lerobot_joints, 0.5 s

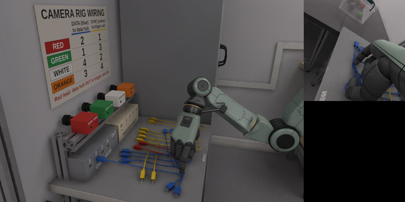R joints -24 20 105 36 -106 -54, 491 318 21, 1 0 -100, -7 100 0, 25, tips 23 35 128, 24 107 149, 8 52 89, -13 48 80. Torso joints 544. Camera 196 963 512, 53 -77 -36, -83 -56 0
{"j1.pos": -24.2, "j2.pos": 20.1, "j3.pos": 104.7, "j4.pos": 35.9, "j5.pos": -106.0, "j6.pos": -54.0, "grip.pos": 22, "thumb_x.pos": 22.6, "thumb_y.pos": 35.2, "thumb_z.pos": 128.4, "index_x.pos": 24.0, "index_y.pos": 107.1, "index_z.pos": 149.1, "middle_x.pos": 8.0, "middle_y.pos": 52.4, "middle_z.pos": 89.2, "ring_x.pos": -13.4, "ring_y.pos": 48.3, "ring_z.pos": 79.9, "t1.pos": 543.6}

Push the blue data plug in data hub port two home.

{"j1.pos": -24.2, "j2.pos": 19.5, "j3.pos": 105.5, "j4.pos": 36.2, "j5.pos": -107.1, "j6.pos": -54.3, "grip.pos": 20, "thumb_x.pos": 23.3, "thumb_y.pos": 35.0, "thumb_z.pos": 128.4, "index_x.pos": 27.3, "index_y.pos": 102.7, "index_z.pos": 149.6, "middle_x.pos": 8.0, "middle_y.pos": 52.3, "middle_z.pos": 88.9, "ring_x.pos": -13.3, "ring_y.pos": 48.3, "ring_z.pos": 79.2, "t1.pos": 543.6}
